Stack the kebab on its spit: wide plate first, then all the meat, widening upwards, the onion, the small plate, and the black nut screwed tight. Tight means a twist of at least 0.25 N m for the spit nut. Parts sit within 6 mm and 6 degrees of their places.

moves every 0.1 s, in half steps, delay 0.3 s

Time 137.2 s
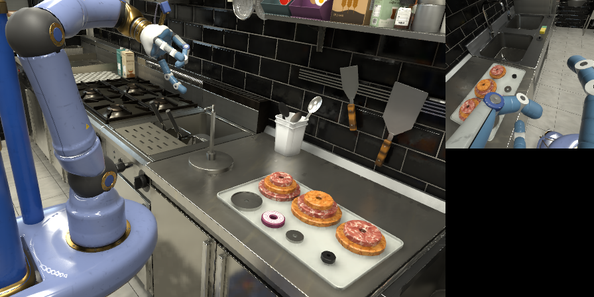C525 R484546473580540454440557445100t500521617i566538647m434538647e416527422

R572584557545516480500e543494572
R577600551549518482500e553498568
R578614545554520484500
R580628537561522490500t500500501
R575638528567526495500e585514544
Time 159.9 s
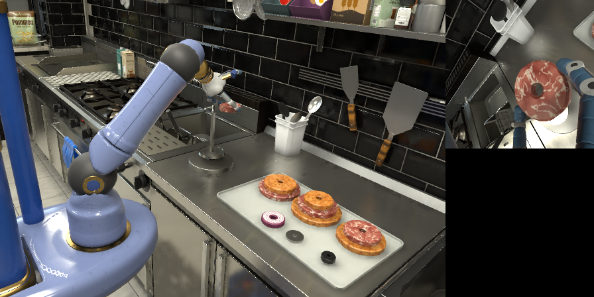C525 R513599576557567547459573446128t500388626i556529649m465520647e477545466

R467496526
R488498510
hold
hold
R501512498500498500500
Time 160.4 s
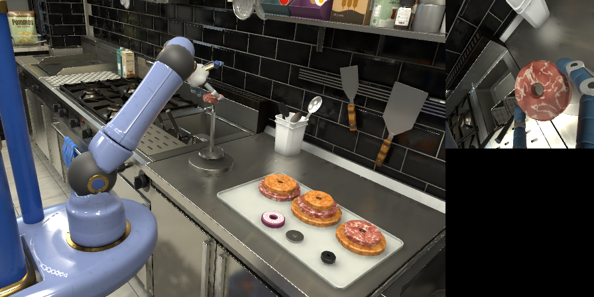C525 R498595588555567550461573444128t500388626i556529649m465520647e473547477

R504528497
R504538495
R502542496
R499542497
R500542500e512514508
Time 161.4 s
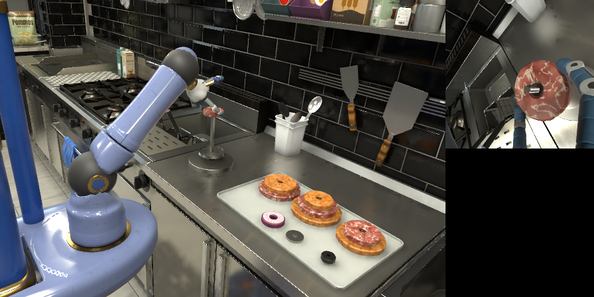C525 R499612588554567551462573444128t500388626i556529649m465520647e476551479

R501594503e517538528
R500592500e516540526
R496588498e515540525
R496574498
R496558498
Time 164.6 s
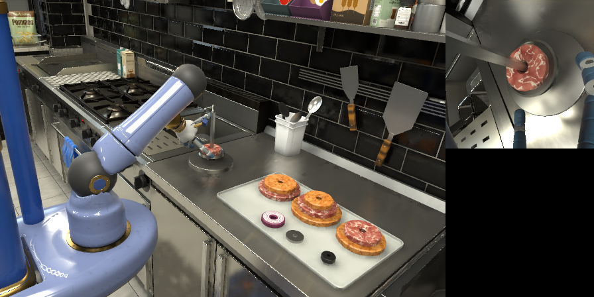C525 R487647575554567551462574444142t500388626i574542645m457525647e480559484

R556494418497514501500e507468441
R585494430500518500500e512476439
R602494436500520500500e514484440
R608494439498522499500e514486444
R612494443498524499500e514492453
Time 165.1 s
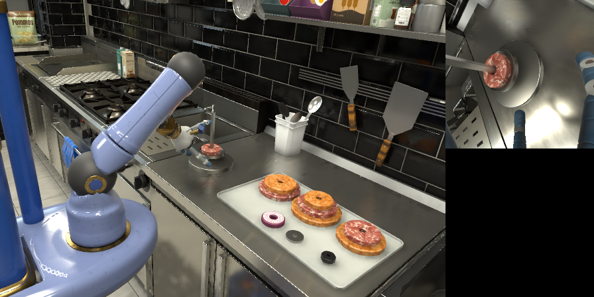C525 R494646554558567546456574448142t500388626i574542645m457525646e481550470

R615494447500524500500e514496458
R616494450500524500500e515502465
R615492451500526500500e514506471
R609492455500526500500e515508478
R603494453500526500500e515510483
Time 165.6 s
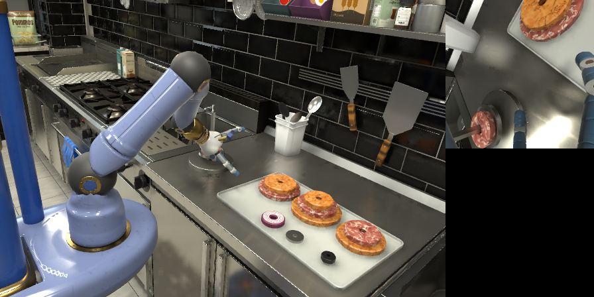C525 R523644538566567533446573458142t500388626i574542645m457525646e485548457

R604494451498526499500e517514484
R608496448499526497500e520518485
R609496446501524498500e521520484
R610496443501522498500e524522483
R613496442500522500500e525528485
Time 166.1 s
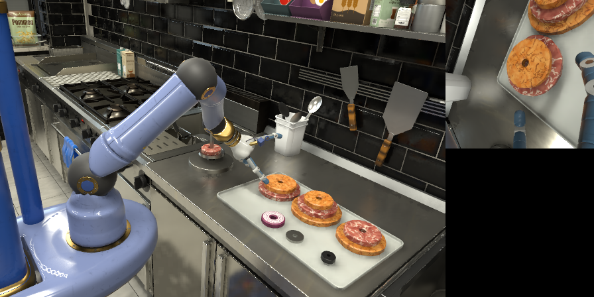C525 R550643525572568516438573471142t500388626i574542645m457525646e489552452

R613496446500520500500e528532489
R608494452501516498500e528534493
R600492455501514498500e527534495
R583494463501510498500e522530495
R560496473e517524497
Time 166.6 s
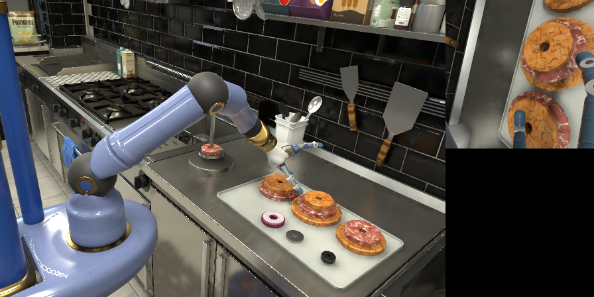C525 R579642510573568503433573483142t500388626i574542645m457525646e496559448

R531498486499502497500e508514497
R509500495
hold
hold
hold
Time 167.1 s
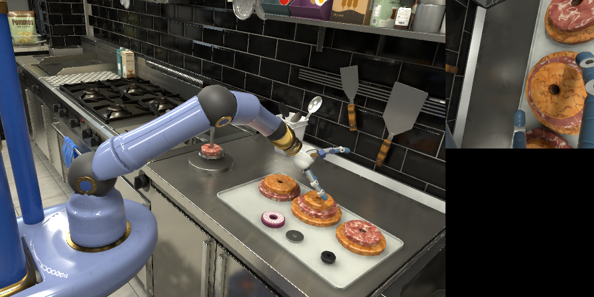C525 R593641503574568499433573487142t500388626i574542645m457525646e500564448

hold
hold
R499500502
hold
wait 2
R502518496
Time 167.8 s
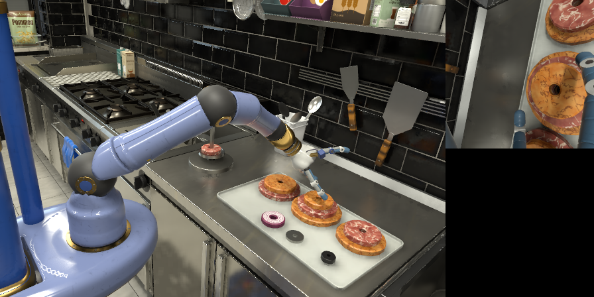C525 R592641504574567499433573487142t500388626i574542645m457525646e500564448

R500536496
R500544496
R499542497
R498534499
R497524501
R499512502
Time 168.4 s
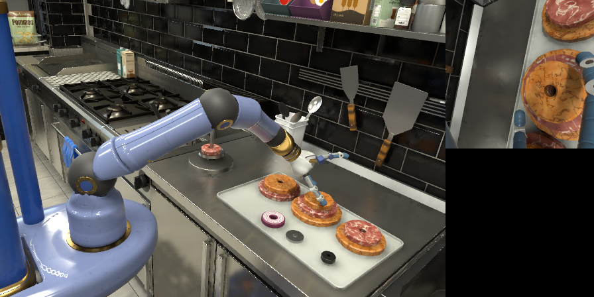C525 R593648503574567499433573487142t500388626i574542645m457525646e501568449

hold
hold
hold
Ri494497501m509495500
Ri482491506
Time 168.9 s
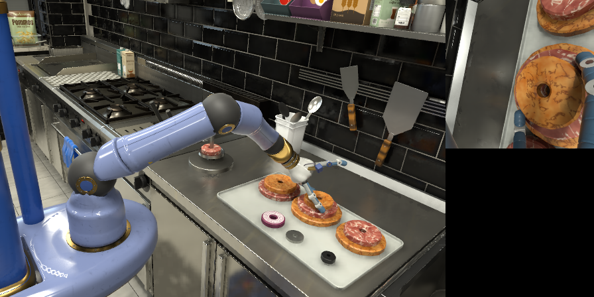C525 R592653503574567499433573487142t500388626i574542645m457525646e502569449

Ri480489506
Ri480489505m507496500
Ri479490504m513496499
Ri478492503m519497498
Ri477494503m523499496
Ri476495503
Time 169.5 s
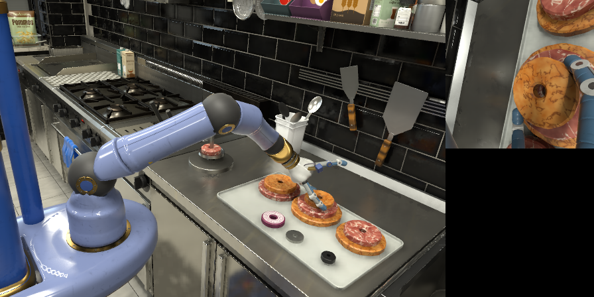C525 R592653503574567499433573487138t500388626i563534649m458520647e502569449

hold
hold
R498478499
R495458502e489480490
R474446521500496500500
R455444542500492500500
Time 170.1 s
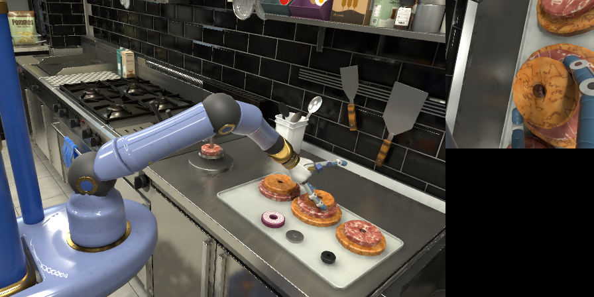C525 R592653503574567499433573487137t500388626i563535649m459520647e502568449

R438444559500490500500
R432448562500488500500e472462511
R428452561500484500500e474464507
R427454558499484502500e471464506
R428456561499482502500e471468510
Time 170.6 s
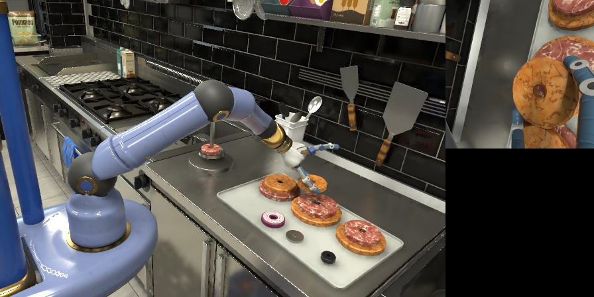C525 R582639512574567503434574483137t500388626i563535649m459520647e495559451

R431460564500482500500e472474511
R430460561500480500500e475474510
R428458561499480502500
R426456560501478503500
R427456562502478501500
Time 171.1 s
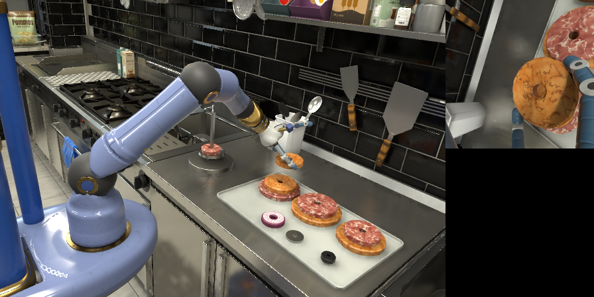C525 R564627529573567515438574473137t500388626i563535649m459520647e488551453

R429454563500478500500e478484509
R432454562500478500500e484490510
R433456561500480500500e483490512
R430454561500480500500e483490516
R428452565500480500500
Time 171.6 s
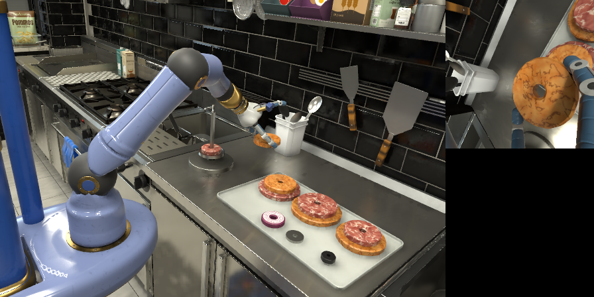C525 R546616546568567529444573461137t500388626i563535649m459520647e481545456

R430454566499480502500
R428456565500480500500
R424456565502480501500e490500526
R425462563502482501500e493506532
R431470564500484500500e492510539
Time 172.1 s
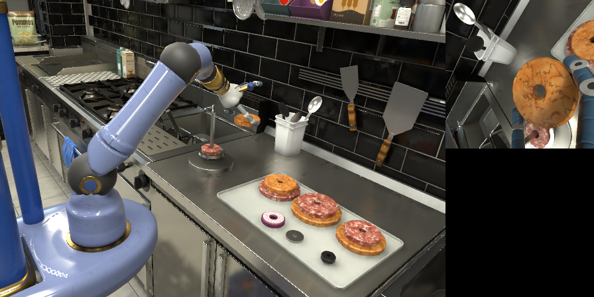C525 R528604564562568540452573451137t500388626i563535649m459520647e477543461

R430476566500486500500e489512546
R429480563500490500500e485512548
R436488553502494501500e484512546
R449496542503496499500e484510537
R472498522
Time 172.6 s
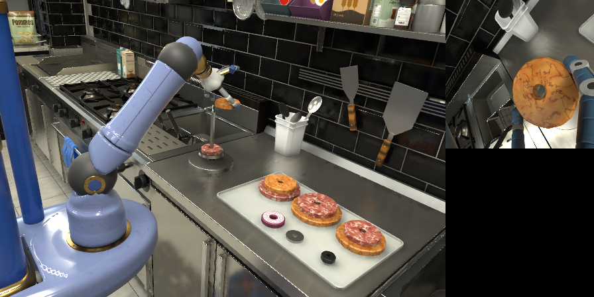C525 R509595582555568549459573445137t500388626i563535649m459520647e474546472

R490498506
hold
hold
hold
hold
